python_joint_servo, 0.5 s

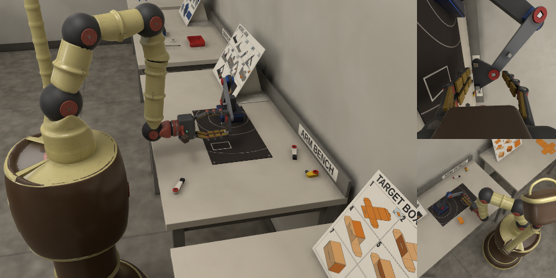R joints -26 27 53 108 27 -97 -86, 591 140 109, 100 0 0, 0 0 100, 82. Torso joints 216. Base. Camera 249 -1201 901, 17 83 -53, 98 -21 0
arm.servo_j([-0.458, 0.465, 0.931, 1.883, 0.465, -1.701, -1.505])
arm.gripper.move(0.082)
torso.move(0.216)
base.move(0.000, 0.000, 0.000)

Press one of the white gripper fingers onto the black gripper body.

arm.servo_j([-0.532, 0.392, 0.924, 1.982, 0.586, -1.625, -1.497])
arm.gripper.move(0.077)
